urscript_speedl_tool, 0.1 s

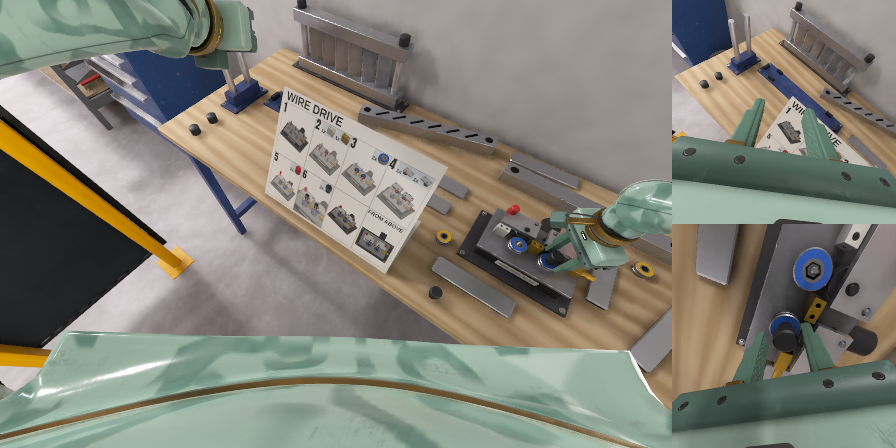R 491 559 234, 1 100 0, 3 0 100, 41. L -162 231 468, 2 57 82, 100 0 -3, 46. Base. Camera 660, 0 87 50, 100 0 0

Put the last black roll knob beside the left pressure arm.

speedl(in_tool([0.028, -0.011, -0.161, 0.00, 0.00, -0.08]), a=5) # right
rq_move(160) # right
speedl(in_tool([0.000, 0.000, 0.000, 0.00, 0.00, 0.00]), a=5) # left
rq_move(149) # left
set_base([0.000, 0.000, 0.00])
